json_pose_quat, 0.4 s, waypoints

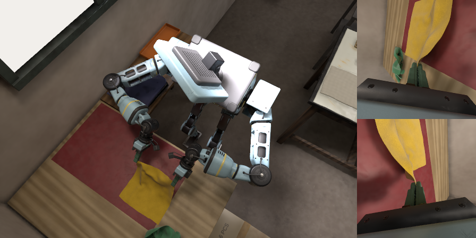R 577 -152 112, 72 0 -70, 70 1 72, 2. L 575 79 114, 71 -8 -70, -70 0 -72, 2. Base. Camera 770 235 1364, -37 -24 -90, -54 84 0
{"right": {"position": [0.577, -0.152, 0.112], "rotation": [0.274, 0.649, 0.654, 0.274], "gripper": 0.002}, "left": {"position": [0.575, 0.079, 0.114], "rotation": [0.246, -0.641, 0.662, -0.302], "gripper": 0.002}, "base": [0.000, 0.000, 0.000]}

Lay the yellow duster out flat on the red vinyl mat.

{"right": {"position": [0.481, -0.153, 0.032], "rotation": [0.285, 0.645, 0.649, 0.287], "gripper": 0.000}, "left": {"position": [0.481, 0.079, 0.034], "rotation": [0.257, -0.636, 0.658, -0.311], "gripper": 0.005}}
